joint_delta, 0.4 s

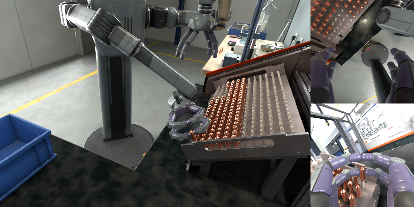R joints 94 -14 -131 64 -164 94 61, 803 79 154, 93 -31 17, -21 -88 -44, 0, tips 22 -10 155, 22 7 155, -22 15 155, -22 -15 156. L joints 79 79 -56 119 -80 111 -49, 440 290 281, 0 0 -100, 0 -100 0, 151, tips 22 88 176, 22 -88 176, -22 -88 176, -22 88 176. Torso joints 630. Camera 1220 -228 546, -79 33 -51, 35 93 7

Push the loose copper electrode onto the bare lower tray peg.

R497498499496499499500500t500501500i500499499m500498499r500502499
